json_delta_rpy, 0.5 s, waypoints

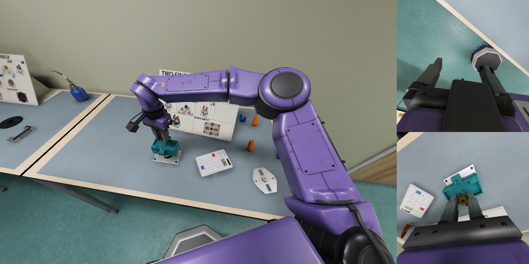R 495 32 936, 0 1 -100, 63 77 0, 26. L 399 481 1074, 0 0 -100, 0 -100 0, 94. Base. Head -15 48. Camera 126 -20 1348, 65 -17 -74, -26 -97 0

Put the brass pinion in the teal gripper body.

{"right": {"position": {"x": 0.2, "y": -0.8, "z": -20.9}, "rotation": {"roll": -0.2, "pitch": 0.0, "yaw": -0.4}, "grip": 0.00}, "left": {"position": {"x": 0.0, "y": -0.2, "z": 0.5}}, "head": {"pan": 0.3, "tilt": 0.2}}
